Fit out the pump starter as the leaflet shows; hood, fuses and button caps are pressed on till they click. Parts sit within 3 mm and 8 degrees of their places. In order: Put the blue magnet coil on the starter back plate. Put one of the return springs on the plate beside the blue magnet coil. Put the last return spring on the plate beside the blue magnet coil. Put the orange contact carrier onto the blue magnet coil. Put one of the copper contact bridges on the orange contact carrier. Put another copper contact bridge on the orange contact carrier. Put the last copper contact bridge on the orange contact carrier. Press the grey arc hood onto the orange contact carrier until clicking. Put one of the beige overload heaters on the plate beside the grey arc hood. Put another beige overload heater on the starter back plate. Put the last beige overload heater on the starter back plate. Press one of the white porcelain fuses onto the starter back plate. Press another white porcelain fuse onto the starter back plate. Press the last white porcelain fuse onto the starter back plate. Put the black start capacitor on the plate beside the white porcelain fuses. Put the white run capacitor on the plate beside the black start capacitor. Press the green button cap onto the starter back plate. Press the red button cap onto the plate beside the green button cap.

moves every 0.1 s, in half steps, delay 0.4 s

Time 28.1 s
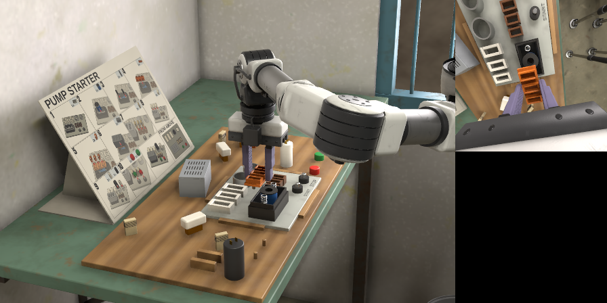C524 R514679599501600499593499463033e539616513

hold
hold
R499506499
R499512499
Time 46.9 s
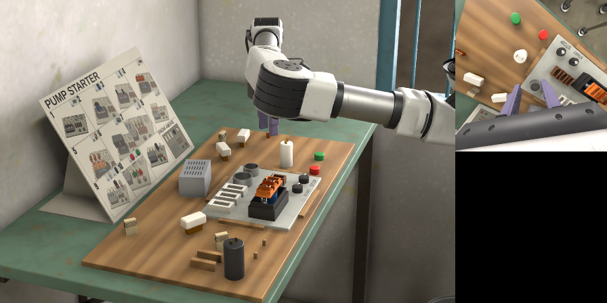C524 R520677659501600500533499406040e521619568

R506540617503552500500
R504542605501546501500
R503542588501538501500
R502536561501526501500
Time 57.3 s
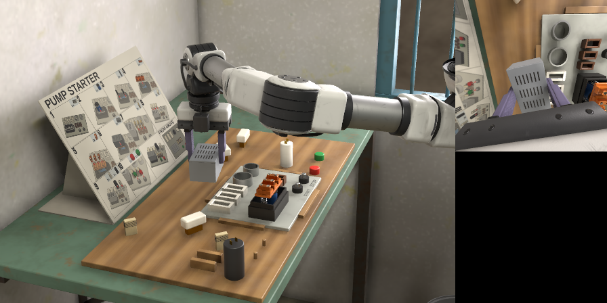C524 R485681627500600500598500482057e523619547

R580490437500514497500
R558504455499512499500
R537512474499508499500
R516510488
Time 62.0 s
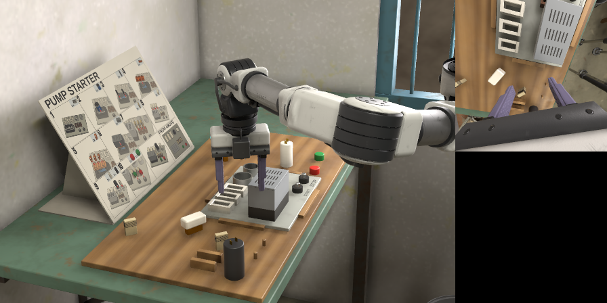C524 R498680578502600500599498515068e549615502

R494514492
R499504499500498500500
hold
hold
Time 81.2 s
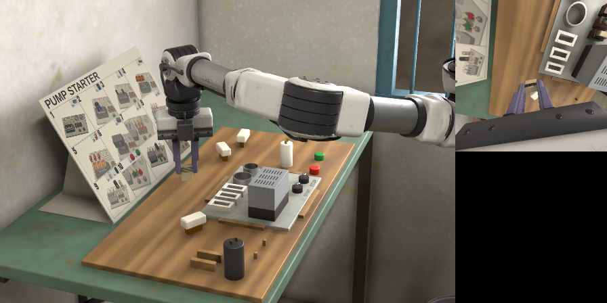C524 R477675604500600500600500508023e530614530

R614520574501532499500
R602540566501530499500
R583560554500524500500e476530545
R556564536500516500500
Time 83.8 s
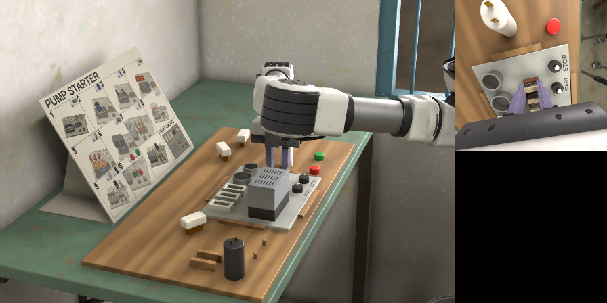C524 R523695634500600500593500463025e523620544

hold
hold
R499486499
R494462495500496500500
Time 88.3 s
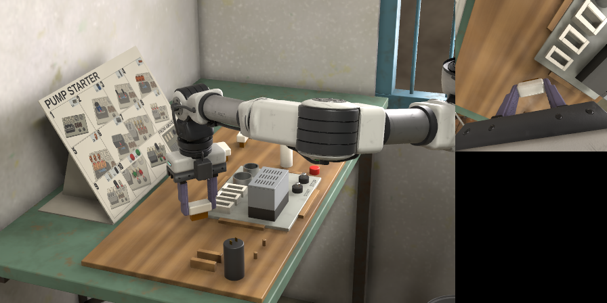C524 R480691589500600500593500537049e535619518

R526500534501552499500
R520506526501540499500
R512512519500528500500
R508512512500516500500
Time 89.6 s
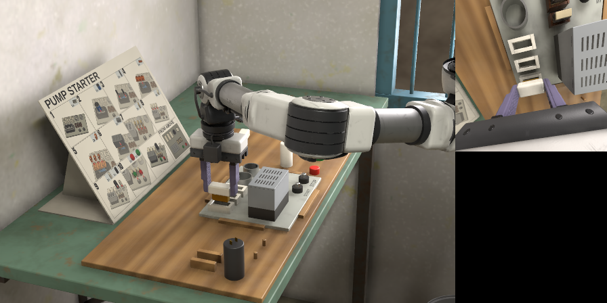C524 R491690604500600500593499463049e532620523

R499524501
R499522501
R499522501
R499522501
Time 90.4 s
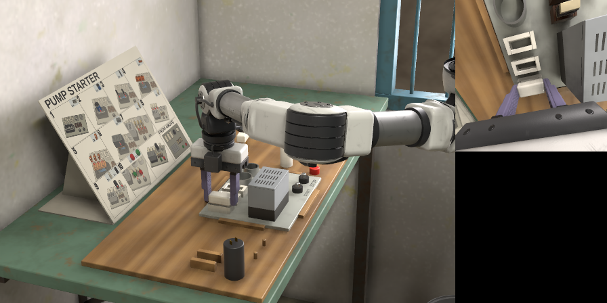C524 R491695604500600499593499462049e531623524

hold
hold
R499498501500500500517
hold
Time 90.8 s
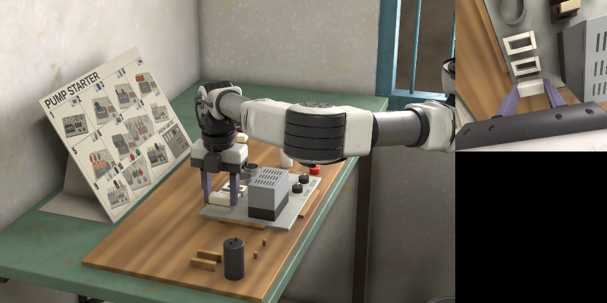C524 R491695604501600499593499462049e531622523

hold
R499498501501500501500
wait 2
R501486501
R500460506500502500500
R500440527500510500500
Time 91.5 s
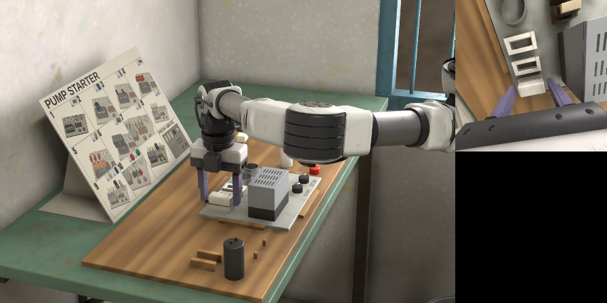C524 R491695604500600499593500462066e531622524

R501434562500524500500
R502444598500534500500
R502464622500542500500
R501482632500548500500
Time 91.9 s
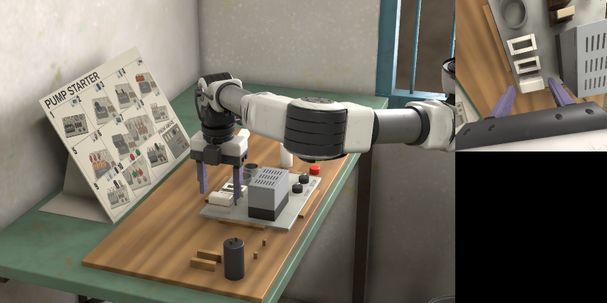C524 R491688606500600500592500460066e531619525

R503498636500548500500
R501510637500548500500
R501518637500548500500
R501526629501546501500
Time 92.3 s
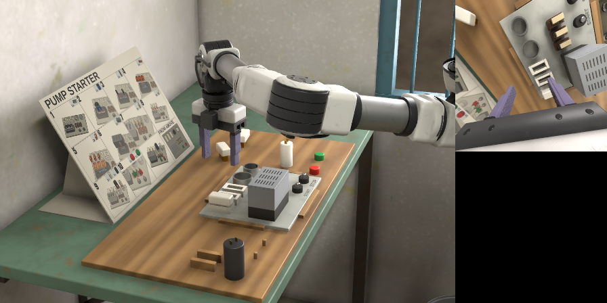C524 R491679627500600499579500438066e526617539

R501532616501542501500
R500534591501532501500
R501534559501520501500
R499526531501510501500
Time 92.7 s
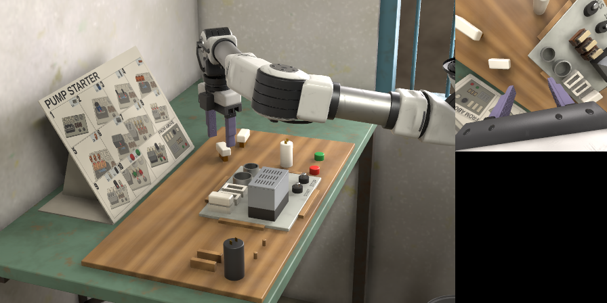C524 R492681656501600499552499415066e520620566

R498512511501504501500
hold
hold
hold
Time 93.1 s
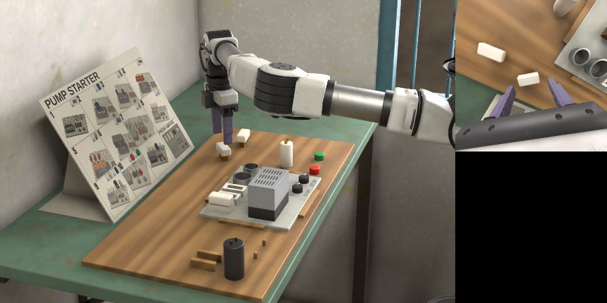C524 R492688673500600499533499406066e521626586

R500520500
R500536500
R501540501
R500532500
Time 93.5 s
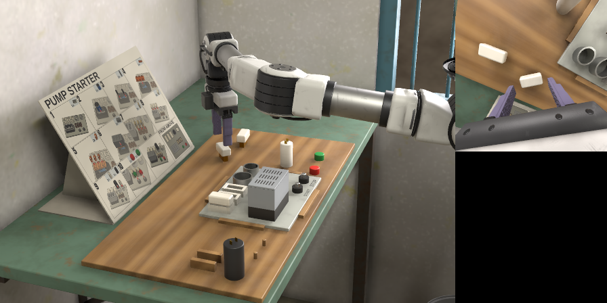C524 R492689673500600500532500405066e522627587

R501518499500502500500
R500506500
hold
hold
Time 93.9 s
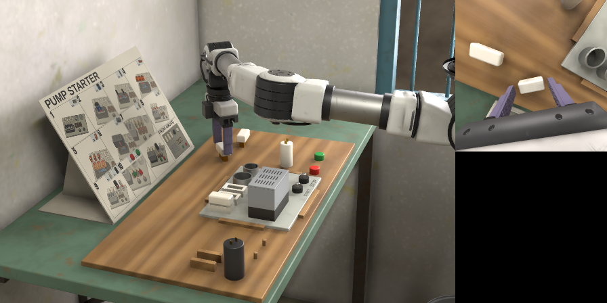C524 R492695674500600500532500405066e521630587

R500500500500500500474
hold
hold
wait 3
R500496497500498500500
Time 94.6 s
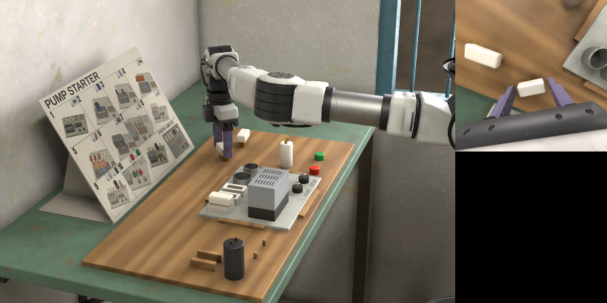C524 R492697673500600499532500405066e521631587

R501480493500496500500
R500458482500492500500
R501446453500482500500
R504446423500470500500
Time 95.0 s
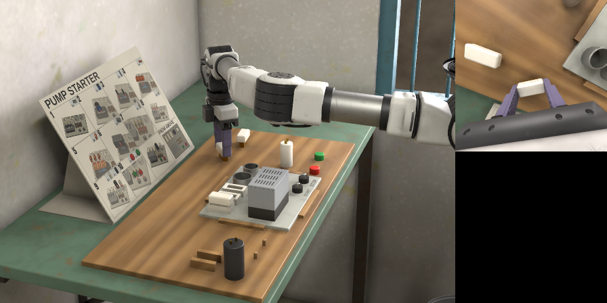C524 R492697673500600499532500405049e521631587

R504458399500460500500
R504468386499452499500
R505478379499450499500
R507488378499450499500
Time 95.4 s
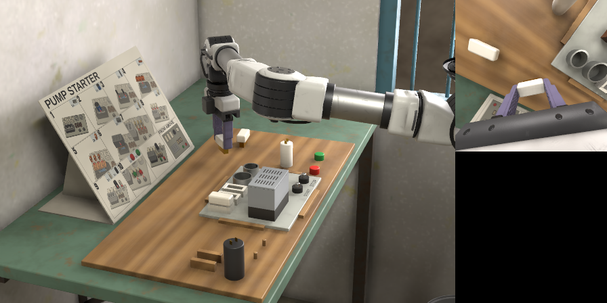C524 R493687664499600500544500410049e520625577

R508498376500450497500
R507506381500450497500
R505518395499456499500
R503528415499464499500
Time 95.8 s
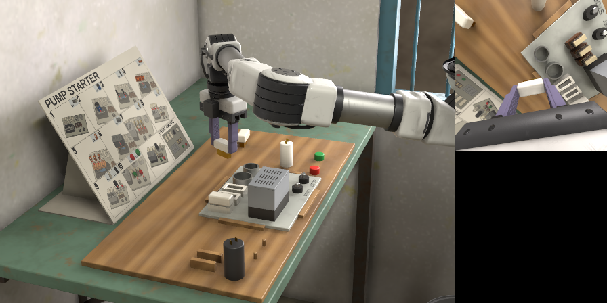C524 R493682643499600500569500428049e521620559

R502532443500476500500
R501530472500488500500
R501518490
R500506497
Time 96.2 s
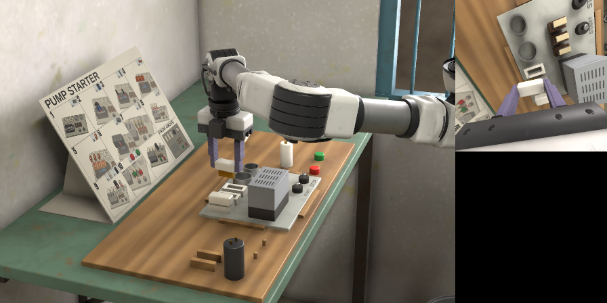C524 R495685619500600499589500455049e526618536

hold
hold
R500506500
R500512500
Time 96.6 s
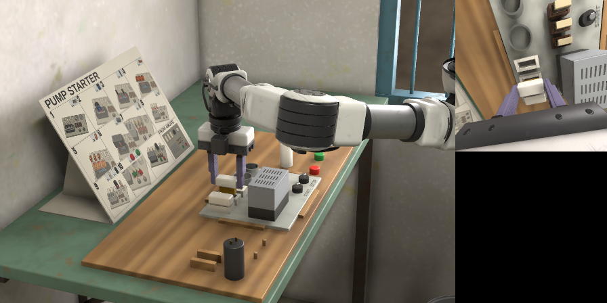C524 R495690613500600499593499463049e529619529

R500518500
R499520501
R500520500
R500522500
R500522500
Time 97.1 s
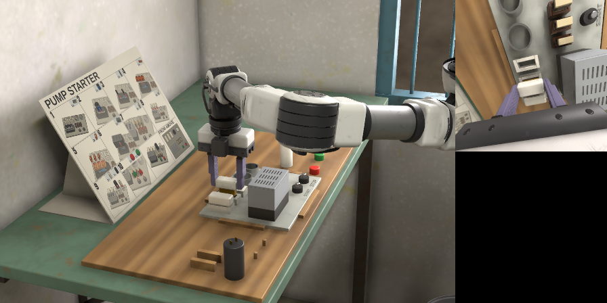C524 R495691613500600499593500462049e528620529

R499524501
R499524501
R499516501
R500508500
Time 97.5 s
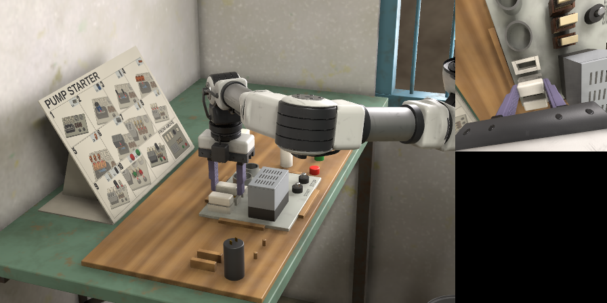C524 R495694613500600499593500462049e528622530

R500500500
R500498500
hold
hold
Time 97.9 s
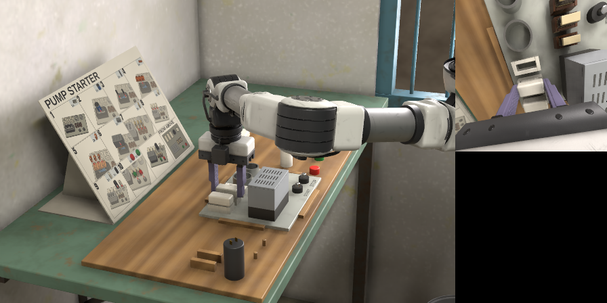C524 R495695613500600499593500462049e528622530

R499498501500500500517
hold
hold
hold
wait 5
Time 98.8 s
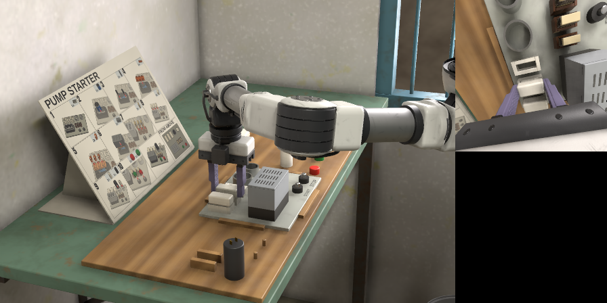C524 R495695613500600499593500462049e528622530

hold
R501488501
R500464506500504500500
R503442527500514500500
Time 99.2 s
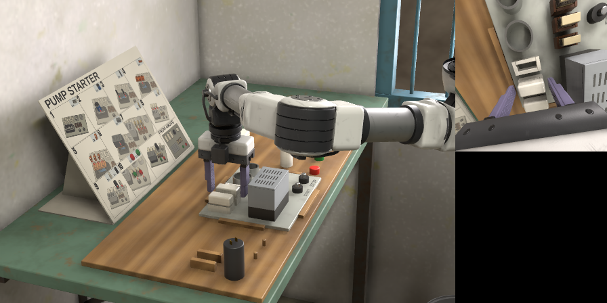C524 R495695613500600499593500462066e528622530

R506434559500532500500
R511442593500548500500
R516460615500560500500
R516478627500566500500
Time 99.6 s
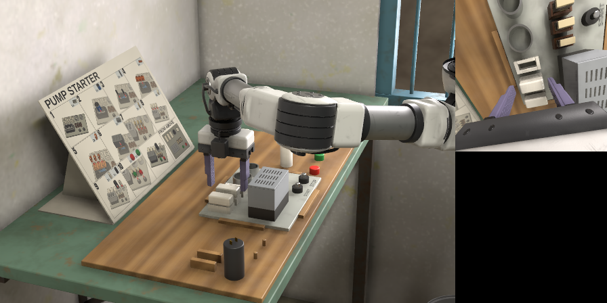C524 R495690614500600499592500460066e528620530

R517490632500568500500
R517500635500570500500
R517508632501570501500
R517514632501568501500
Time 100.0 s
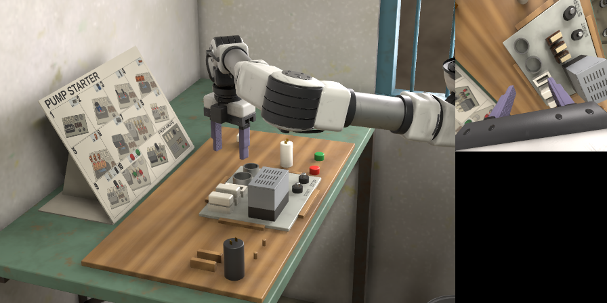C524 R497679635500600499571500430066e524617545

R515520631501568501500
R515528625501564501500
R512534610501558501500
R509534586501544501500
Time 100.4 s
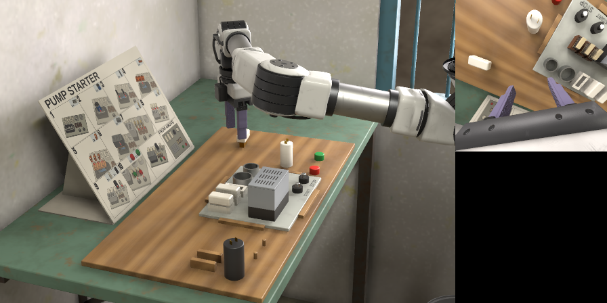C524 R501680667500600499521499402066e521621578

R505530555501528501500
R502524528501514501500
R499512510
R499502501500502500500
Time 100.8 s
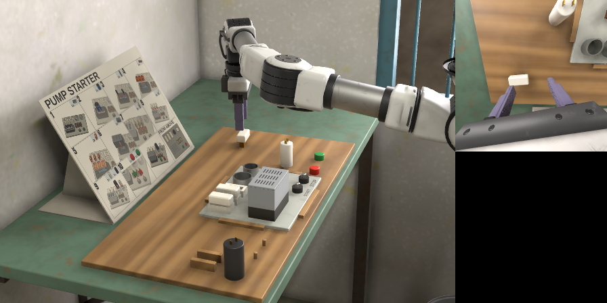C524 R504685688500600499483499402066e525626597

R499500499500500500500
hold
R500510500
R500528500
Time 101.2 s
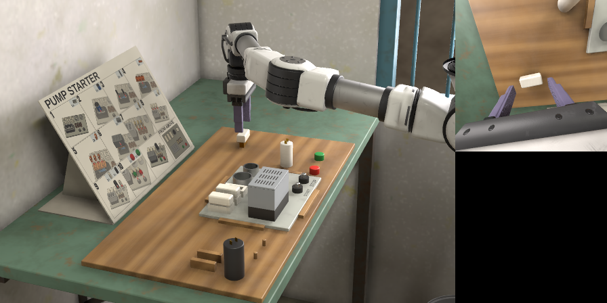C524 R505689694500600500473500404066e528629606

R500540500
R500538500
R500524500
R501512501
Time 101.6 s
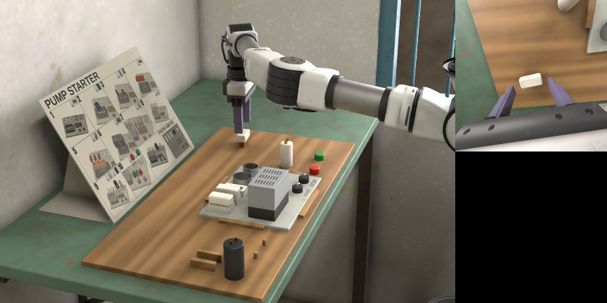C524 R505690694500600500473500404066e528629606

hold
hold
hold
R499500499500500500474
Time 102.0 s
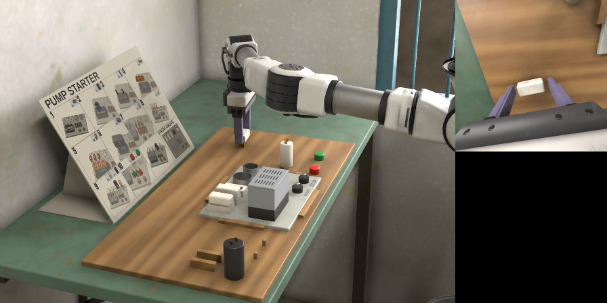C524 R505697694500600500473500404066e528633606

hold
R500500500
hold
hold
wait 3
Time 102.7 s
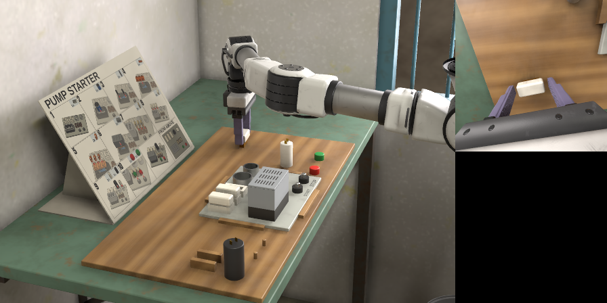C524 R505697694500600500473500404052e528633606

R498488496500498500500
R498466487500492500500
R496448465500478500500
R496442432500462500500
R491448404500446500500
R489458392499438499500
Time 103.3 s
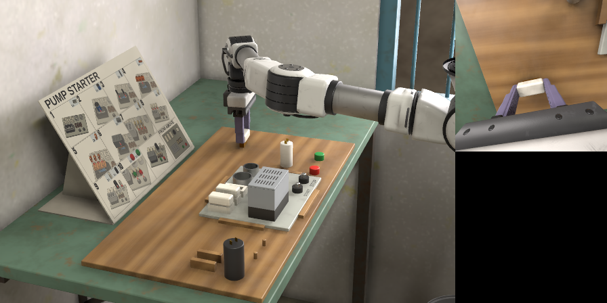C524 R505695693500600500474499403049e527632605

R490470387499434499500
R492478386499432499500
R490486384499432499500
R490492384499432499500
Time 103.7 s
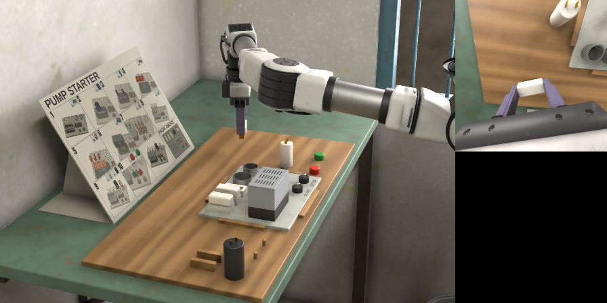C524 R503684678499600500505500400049e522624585

R490500384499432499500
R490508384500432500500
R491520393500436500500
R492530407499444499500
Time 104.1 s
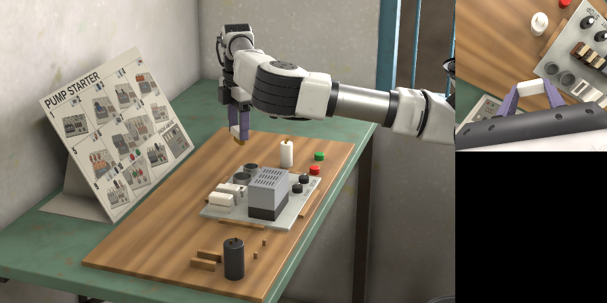C524 R502681657499600500547500412049e520620568

R494536431499458499500
R496536459500476500500
R499528483500490500500
hold
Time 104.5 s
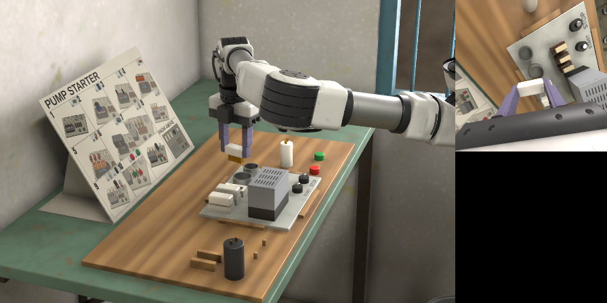C524 R499682633499600500583500444049e524617545

R500502500
hold
hold
R497506500
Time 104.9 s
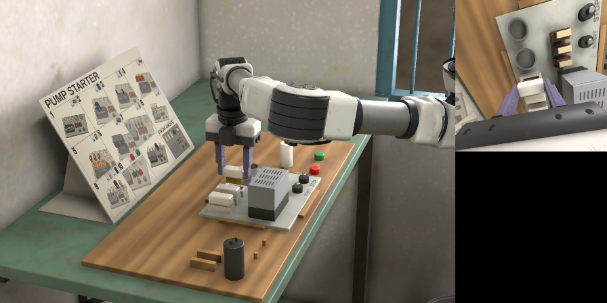C524 R499690622500600499593500463049e526619536

R499512499
R500518500
R500518500
R500520500
R500522500
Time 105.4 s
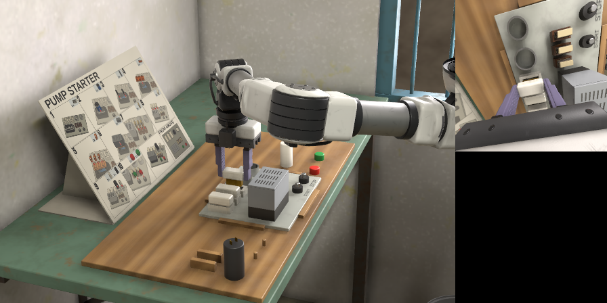C524 R498690622500600499593500463049e526620537

R499524501
R499524501
hold
hold
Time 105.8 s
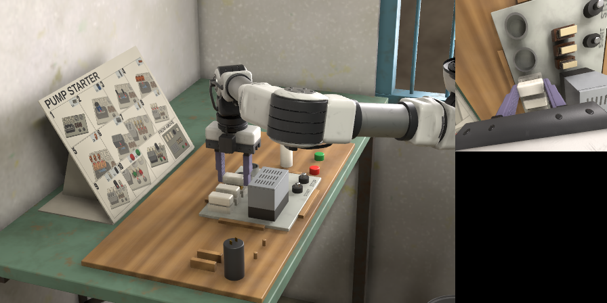C524 R498694622500600499593500463049e525621537

R500508500
R500500500
R500498500
hold
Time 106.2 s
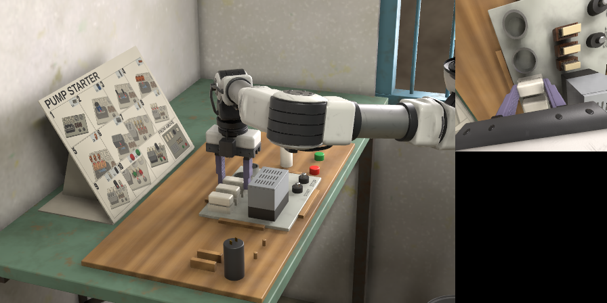C524 R498695622500600499593500463049e525622537

hold
R499498501500500500515
R499498501500500500511
hold
R500498500
hold
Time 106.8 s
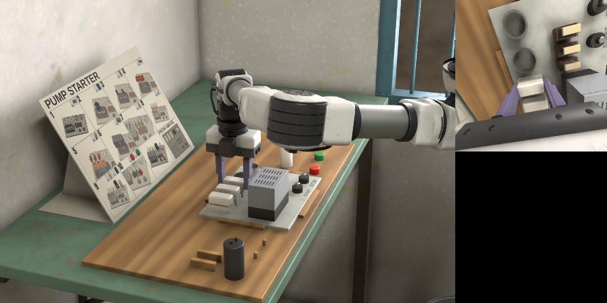C524 R498695622500600499593500463049e525622537

hold
R500486500
R500462497
R499430492
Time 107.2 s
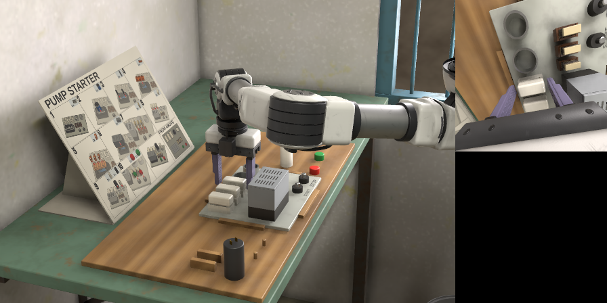C524 R498695622500600499593500463060e525622537

R500402482500502500500
R499386465500506500500
R500384446500508500500
R498394426499512499500
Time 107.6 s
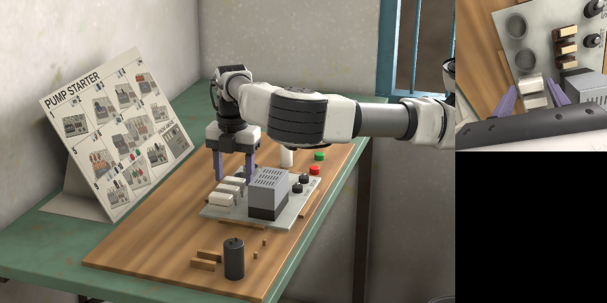C524 R498691622500600499593500463060e526620536

R499406408499514499500
R498426391499516499500
R498446378500518500500
R498468370500520500500
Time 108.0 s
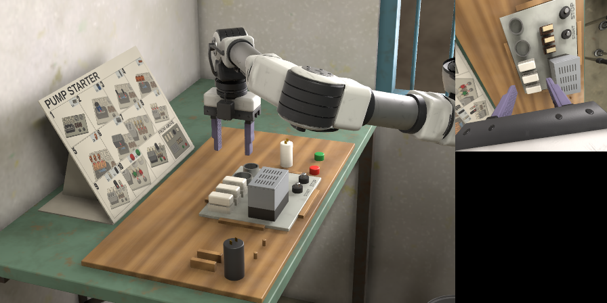C524 R498666613499600500591500458060e534607527

R499488365500520497500
R498510367500520497500
R498530370499520499500
R498554378497520500500
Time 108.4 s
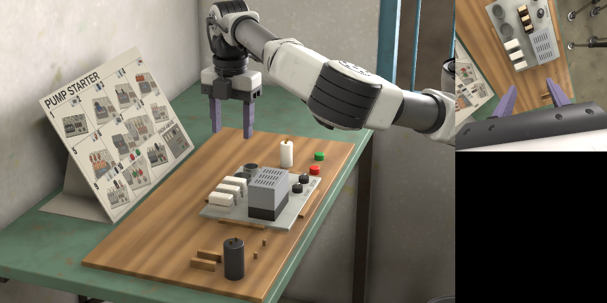C524 R498651590499600500585500447060e546605510

R499574390500518500500
R499588411500514500500
R499594438499508499500
R498584466500504500500
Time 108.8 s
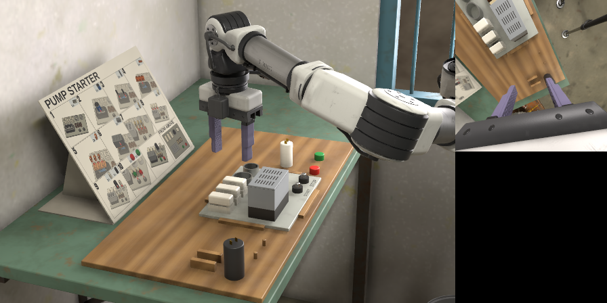C524 R497653565501600500577500437060e557611498

R498562485500502500500
R500538494
hold
hold
